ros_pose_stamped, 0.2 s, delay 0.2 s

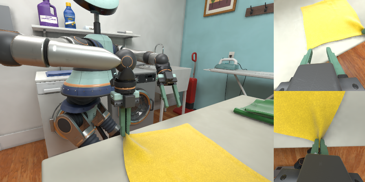R 330 -422 824, 0 -2 -100, -78 -62 1, 4. L 483 -261 876, 27 -64 -72, -93 -37 -1, 42. Camera 449 -823 1079, -19 95 -26, 98 20 2
right_pose: {position: {x: 0.3295, y: -0.4221, z: 0.8245}, orientation: {x: 0.901, y: -0.434, z: 0.003, w: 0.008}}
right_gripper: {position: 0.0041}
left_pose: {position: {x: 0.4833, y: -0.2612, z: 0.8761}, orientation: {x: 0.768, y: -0.521, z: 0.313, w: 0.204}}
left_gripper: {position: 0.0416}

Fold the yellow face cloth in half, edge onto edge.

right_pose: {position: {x: 0.2962, y: -0.4351, z: 0.8251}, orientation: {x: 0.925, y: -0.380, z: 0.000, w: 0.007}}
right_gripper: {position: 0.0000}
left_pose: {position: {x: 0.5062, y: -0.2834, z: 0.8445}, orientation: {x: 0.767, y: -0.520, z: 0.314, w: 0.204}}
